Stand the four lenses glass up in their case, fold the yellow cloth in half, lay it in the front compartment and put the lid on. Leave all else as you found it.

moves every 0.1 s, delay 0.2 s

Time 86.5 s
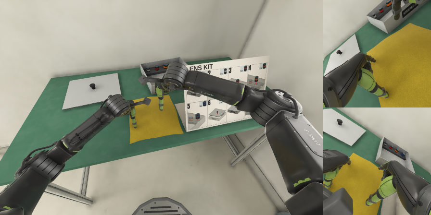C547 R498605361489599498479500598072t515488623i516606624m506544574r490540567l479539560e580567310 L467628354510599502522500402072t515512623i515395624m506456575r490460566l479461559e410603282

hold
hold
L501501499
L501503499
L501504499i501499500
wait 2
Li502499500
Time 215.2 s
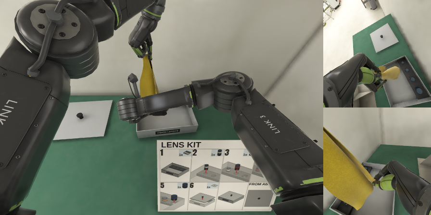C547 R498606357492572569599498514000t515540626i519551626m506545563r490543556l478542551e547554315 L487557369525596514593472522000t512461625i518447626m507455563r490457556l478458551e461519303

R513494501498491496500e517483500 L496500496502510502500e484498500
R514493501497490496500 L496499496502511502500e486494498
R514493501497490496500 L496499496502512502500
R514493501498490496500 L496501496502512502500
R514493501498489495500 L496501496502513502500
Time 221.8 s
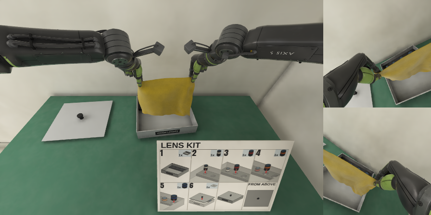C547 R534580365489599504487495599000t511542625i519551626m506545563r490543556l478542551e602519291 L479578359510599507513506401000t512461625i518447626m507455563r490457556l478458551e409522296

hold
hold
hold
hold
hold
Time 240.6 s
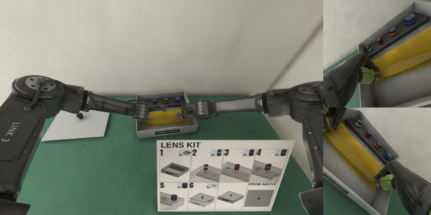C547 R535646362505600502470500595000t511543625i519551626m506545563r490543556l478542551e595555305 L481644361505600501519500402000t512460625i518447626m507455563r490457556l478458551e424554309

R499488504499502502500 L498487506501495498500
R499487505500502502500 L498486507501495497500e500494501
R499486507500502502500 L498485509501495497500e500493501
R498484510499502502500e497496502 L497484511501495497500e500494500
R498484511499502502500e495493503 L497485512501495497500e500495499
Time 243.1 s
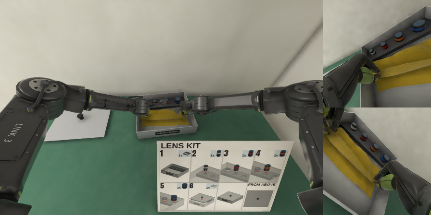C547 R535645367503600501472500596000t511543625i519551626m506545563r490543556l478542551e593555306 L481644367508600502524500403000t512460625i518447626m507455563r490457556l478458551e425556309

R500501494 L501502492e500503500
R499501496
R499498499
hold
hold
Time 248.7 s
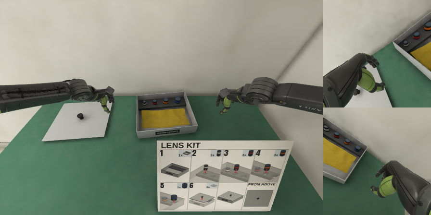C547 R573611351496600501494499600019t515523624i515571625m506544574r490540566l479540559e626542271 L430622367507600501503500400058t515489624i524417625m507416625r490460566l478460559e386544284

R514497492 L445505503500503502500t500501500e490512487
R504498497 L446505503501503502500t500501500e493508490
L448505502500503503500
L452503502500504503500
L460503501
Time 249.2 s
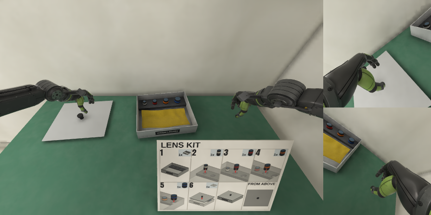C547 R585609345500600500497500600019t515523624i515571625m506544574r490540566l479540559e631545261 L397626370503600500497500400054t515488624i524418625m507418625r490460567l479460559e379550276

L470502500501502501500r500500499
R500499499 L485500499
hold
L501498499500500501500
hold
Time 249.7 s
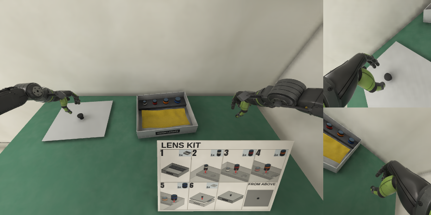C547 R585609345500600500497500600019t515523624i515571625m506544574r490540566l479540559e631545261 L381627371501600501493501400054t515488624i524418625m507418625r490460566l479460559e379554274

hold
hold
L500499499
L500505499t500497500i500502500m500502500
L501517499t500492500i500504500m500504500r500500498l500500499
L502525498t500497500i500501500m500502500r500499500l500501500
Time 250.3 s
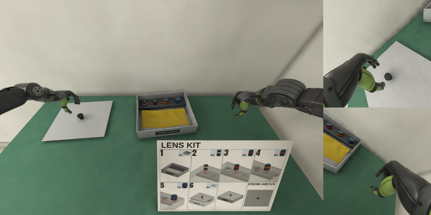C547 R585609345500600500497500600019t515523624i515571625m506544574r490540566l479540559e631545261 L381627371500600500493500400054t515488624i524418625m507418625r490460566l479461559e379554275

L502528498t500501500i500501500r500500501
L501526498500500500500t500503500r500500501l500500501
L501523498500501501500e507509509
L501515498e505506506
L500505499
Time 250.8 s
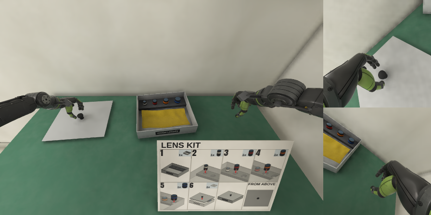C547 R585609345500600500497500600019t515523624i515571625m506544574r490540566l479540559e631545261 L382641370500600500492500400050t515485624i524421625m507421625r490460566l479461559e382561278

hold
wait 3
L501499499
hold
L501498499
L501498499
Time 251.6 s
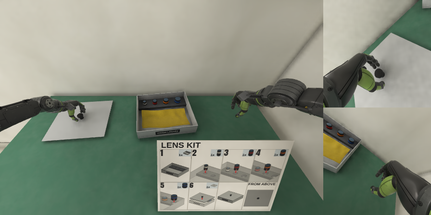C547 R585609345500600500497500600019t515523624i515571625m506544574r490540566l479540559e631545261 L382644370500600500492500400050t515486624i524421625m507421625r490460566l478461559e382562278

hold
hold
Lt500495500i500505500m500505500
hold
Lt500495500i500505500m500505500
Lt500496500i500505500m500505500
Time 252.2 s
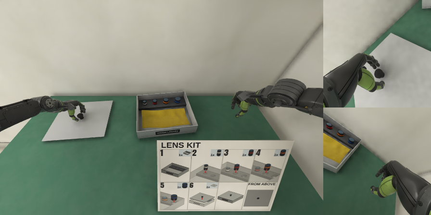C547 R585609345500600500497500600019t515523624i515571625m506544574r490540566l479540559e631545261 L382644370500600500492500400045t515484625i524423625m507423625r490460566l478461559e382562278

Lt500496500i500505500m500505500
Lt500496500i500505500m500505500
Lt500496500i500505500m500505500
Lt500495500i500505500m500505500
Lt500495500i500501500m500501500
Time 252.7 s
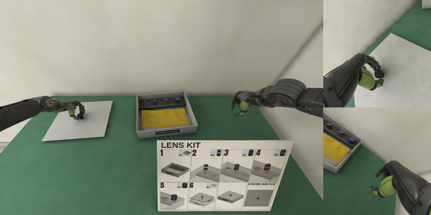C547 R585609345500600500497500600019t515523624i515571625m506544574r490540566l479540559e631545261 L382644370500600500492500400031t515477625i524431626m507431626r490460566l478461559e382562278

Lt500495500
Lt500495499i499504499m500504499
Lt501484495i499511497m499511496r500500498l500500498
Lt502474490i498517495m499517493r500500497l501500497
Lt503471489i498517495m499517493r500500497
Lt503470489r500500497l501499497
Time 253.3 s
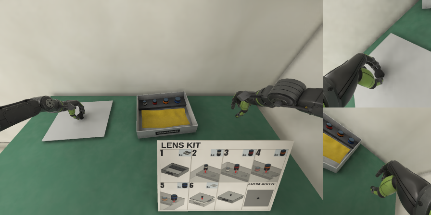C547 R585609345500600500497500600019t515523624i515571625m506544574r490540566l479540559e631545261 L382644370500600500492500400024t515472624i524434625m506433626r490460565l478461558e382562278

Lr500500497
Li497516495r500500497l500500498
L500495498r500500497l500500498
L500487498
L501476500t503470488r500499497l500499498
L502468500
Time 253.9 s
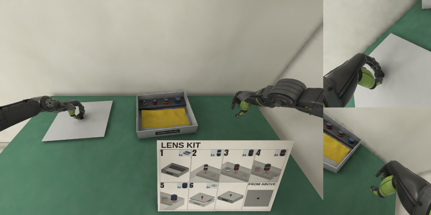C547 R585609345500600500497500600019t515523624i515571625m506544574r490540566l479540559e631545260 L382644369500600500492500400023t515472624i524435625m506434625r490460560l479460554e381561277

L506461498
L514457497r499499499l500499499
L526460495e497475495
L540469492499499500500
L549479490498499501500r500499499l500500499
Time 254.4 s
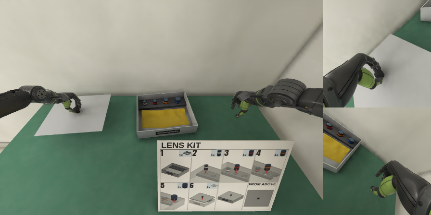C547 R585609345500600500497500600019t515523624i515571625m506544574r490540566l479540559e631545260 L385627369500600500492500400023t515472624i524435626m506434625r490459557l478459552e379553274

L554489490
L555495490498500501500
L555497490
L555497490499499500500e513493518
L555497489499499500500e517493522
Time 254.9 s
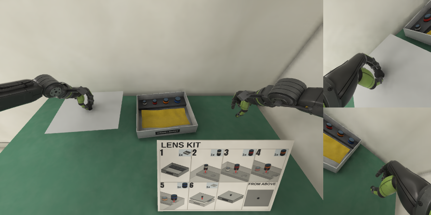C547 R585609345500600500497500600019t515523624i515571625m506544574r490540566l479540559e631545261 L413618364497600498493497400023t515472624i524435626m506434625r490458556l478458551e381544277

L555496489499499500500e519494523
L555497489498500501500e522497525
L555496489e526495526
L555497489499499500500e528496526
L554497489499499500500e532499527
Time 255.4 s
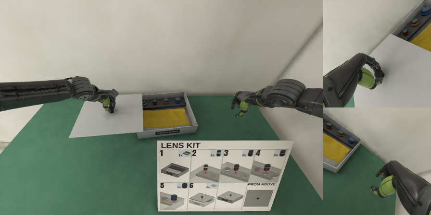C547 R585609345500600500497500600019t515523624i515571625m506544574r490540566l479540559e631545261 L440618359496600496494495400023t515472624i524435626m506434625r490458556l478458551e388542286

L554496489499500501500e535496526
L552498489499500501500e538498525
L549497490499500501500e538499522
L544497491e535500518
L537497492499499500500e531500514
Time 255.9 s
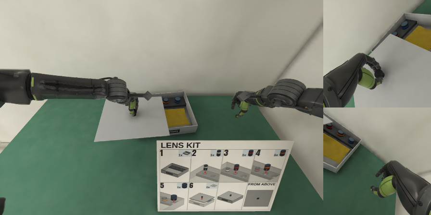C547 R585609345500600499497501600019t515523624i515571625m506544574r490540566l479540559e631545260 L470617354495600494495493400023t515472624i524435626m506434625r490458556l478458551e406540300

L529497493e525500510
L522497495e519500507
L513498496
L505498498
hold
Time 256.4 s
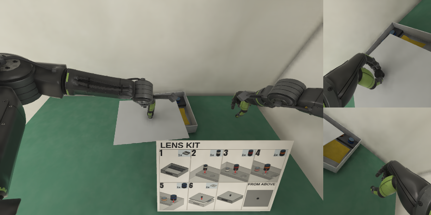C547 R584609345500600500497500600019t515523624i515571625m506544574r490540566l479540559e630545260 L489617350494600492496492400023t515472624i524435626m506434625r490458556l478458551e421539307

hold
hold
hold
hold
L498498498t502471489r500499500
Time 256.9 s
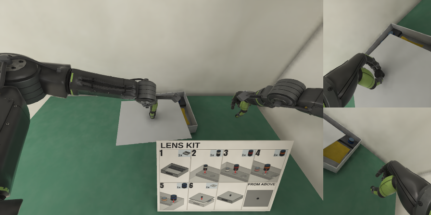C547 R584609345500600500497500600019t515523624i515571625m506544574r490540566l479540559e631545260 L491617350494600492496492400023t515472624i524435626m506434625r490458556l478458551e422540307

hold
L498498499
hold
hold
L503498506
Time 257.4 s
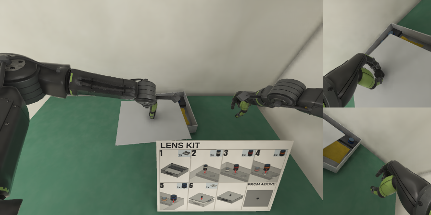C547 R584609345500600500497500600019t515523624i515571625m506544574r490540566l479540559e631545260 L490617350494600492496492400023t515472624i524435626m506434625r490457556l478458551e422540307

L507499513
R499499499 L510500519
L512500523
L514500526500501500500
L515500527
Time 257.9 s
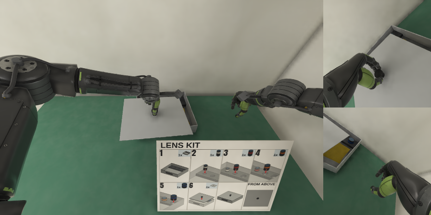C547 R584609345500600500497500600019t515523624i515571625m506544574r490540566l479540559e630545260 L495618358494599492496491400023t515472624i524435626m506434625r490457556l478458551e428542309

L513500525e526507505
L511500522e523505503
L509499518
L507500514
L505502510
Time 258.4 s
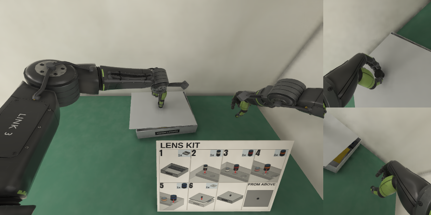C547 R584609345500600500497500600019t515523624i515571625m506544574r490540566l479540559e630545260 L501619371494599491495491401023t515472624i524435626m506434625r490457556l478458551e438545311

L505504507
L503505504
L502505502
L501504501
L501503501
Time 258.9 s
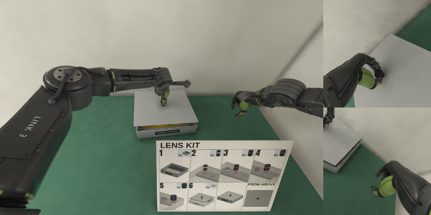C547 R584609345500600500497500600019t515523624i515571625m506544574r490540566l479540559e630545260 L504622376494599492495491401023t515472624i524435626m506434625r490457556l478458551e444549312

L500503501501500500500
L500503501
L501503501
L501502501
L500503500501500499500
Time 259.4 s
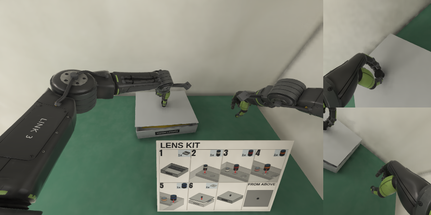C547 R584609345500600500497500600019t515523624i515571625m506544574r490540566l479540559e630545260 L505625377494600492495492400023t515472624i524435626m506434625r490457556l478458551e446552312

L499505499502500498500
L498506498503500498500t502469488m500514495
L498505497503500498500
L498504497502500498500
L497502496502501498500
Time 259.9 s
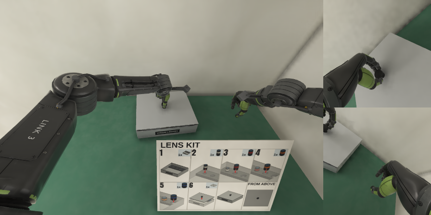C547 R584609345500600500497500600019t515523624i515571625m506544574r490540566l479540559e630545261 L506628377496600495495495400023t514473624i523436625m506434626r490457556l478458551e446554312

L496500495
L495499495501500500500
L497500497
L498501498
L498502498
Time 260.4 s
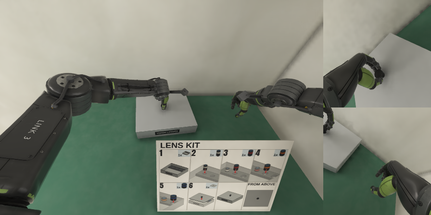C547 R584609345500600500497500600019t515523624i515571625m506544574r490540566l479540559e630545260 L505629376498600499494499400023t514472624i524435625m506434626r490457556l478458551e442554312

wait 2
Lt501484495i499508497m500508497
L498501498t500499500i500501500m500501500
L498500498t500502500i500498500m500498500
L498497498t500504500i500496500m500496500
L498491498t500509500i500490500m500490500r500501502l500501501e501492500
L499482498t500516499i500482499m500483499r500500504l501503503
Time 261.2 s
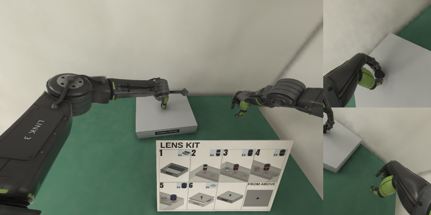C547 R584609345500600500497500600019t515523624i515571625m506544574r490540566l479540559e630545261 L505629376498600499494499400026t515474625i524434626m506433626r490457556l478458551e442554312

L499470495t500512500i499485500m500488500r500502506l501502505
L497462489i499493500r500501503
L494460478r500503504
L491464468i500502500m500501500r500502503l500499503e479471494
L490469463r500501503
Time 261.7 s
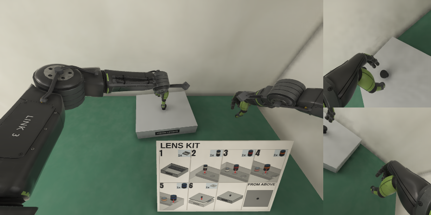C547 R584609345500600499497501600019t515523624i515571625m506544574r490540566l479540559e630545260 L504616373498600499494499400058t515489624i523416625m506417626r490459561l479461556e436544311

L490474463r500500502l500500502
L492479469l500500501
L494485476r500499501l500500501
L497492487
hold
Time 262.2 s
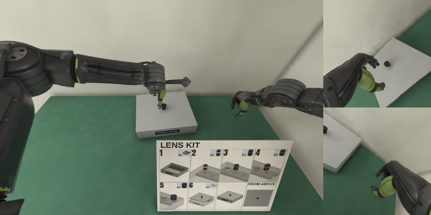C547 R584609345500600500497500600019t515523624i515571625m506544574r490540566l479540559e630545261 L499601355498600499494499400057t515489624i523418625m506418626r490460565l478460558e426533307

L499499499l501501501
hold
L499499498
hold
hold
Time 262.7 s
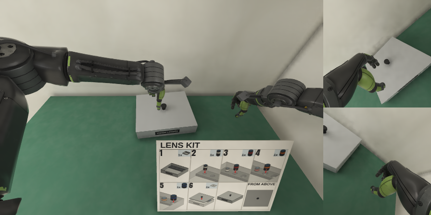C547 R584609345500600499497501600019t515523624i515571625m506544574r490540566l479540559e630545261 L499600353498600498494498400057t515489624i523418625m506418626r490459566l479461560e426532307

hold
hold
hold
hold
hold
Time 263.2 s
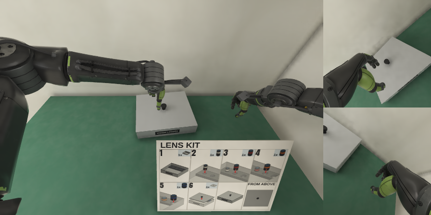C547 R584609345500600500497500600019t515523624i515571625m506544574r490540566l479540559e630545261 L499600353498600498494498400057t515489624i523418625m506418626r490459566l479461560e426532307

hold
hold
hold
hold
hold
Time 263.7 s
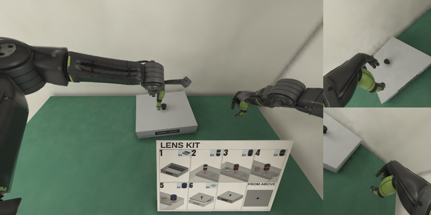C547 R584609345500600500497500600019t515523624i515571625m506544574r490540566l479540559e630545261 L499600353498600498494498400057t515489624i523418625m506418626r490459566l479461560e426532307

done
